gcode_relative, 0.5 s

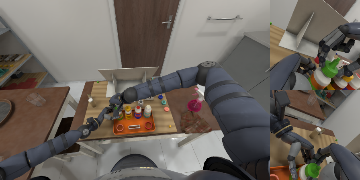R 442 77 145, -1 0 -100, 57 82 -1, 28, tips 15 24 125, 24 66 125, 7 67 125, -10 43 56, -22 42 51. L 443 81 87, 11 -93 -35, -99 -12 0, 38, tips 15 -17 124, 21 -71 126, 4 -71 126, -12 -69 121, -28 -88 110. Base. Camera 127 -7 700, 63 -6 -77, -9 -100 0

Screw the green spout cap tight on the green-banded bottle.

T1 G91 G1 X0.4 Y-1.4 Z-0.3 A-0.1 B0.1 C-58.6 S12.8
T2 G91 G1 X0.0 Y0.0 Z0.0 A0.0 B0.0 C0.0 S23.4
